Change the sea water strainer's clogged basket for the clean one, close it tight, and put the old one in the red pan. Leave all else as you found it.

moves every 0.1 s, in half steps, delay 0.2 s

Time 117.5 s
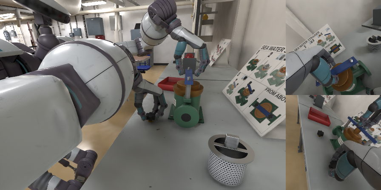C522 R505572376499600500588501548029t523532653i530581654m505581653e461517249 L545533391500600501404499529039t521472653i530413654m505412654e500515507

Rm500501500 L500504500
Rt500500499i499501500
Rt500498500i500502500m500503500
Rt500493500i500507500m500507500
Rt499490500i500513500m501513500
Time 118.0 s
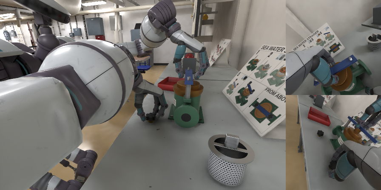C522 R505572376499600500588501548034t523530652i530584654m505583654e461517249 L546535391500600500404500529039t521472653i530413654m505412654e500516507

Rt499491500
Rt499495500i500505500
Rt500499501m500501501
R500502500
hold
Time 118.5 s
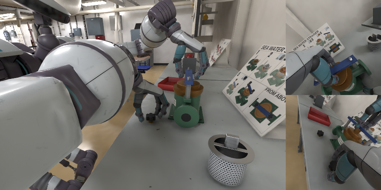C522 R505572376499600500588501548057t521519653i530596654m506597654e461517249 L546535391500600500404500529039t521472653i530413654m505412654e500516507

hold
hold
L498500496
L497498495
hold
hold
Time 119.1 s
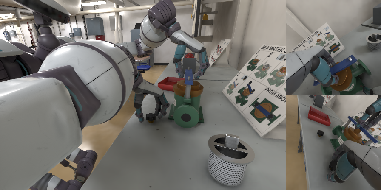C522 R505572376499600500588501548056t522520653i530596654m506596655e461517249 L545535390500600500404500529039t521472653i530413654m505412654e500516506

Lt500498500i500501500m500502500
Lt500495500i500504500m500505500
hold
Lt500496500i500504500m500505500
Lt500497500i500504500m500505500
Lt500497500i500504500m500505500
